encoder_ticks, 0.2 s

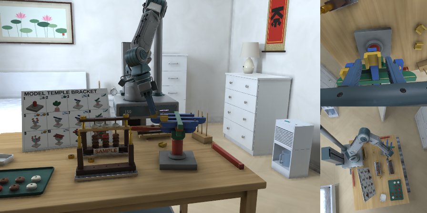R joints -22 30 -38 114 47 52 57, 525 -3 987, 7 29 -95, -97 22 0, 45. Torso joints 561. Base. Camera 1556 -215 1217, -95 22 -20, 23 97 1
1799,2392,1613,3342,2588,2645,2697,45,561,0,0,2048

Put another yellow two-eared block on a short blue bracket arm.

1778,2358,1595,3341,2551,2663,2730,45,561,0,0,2048
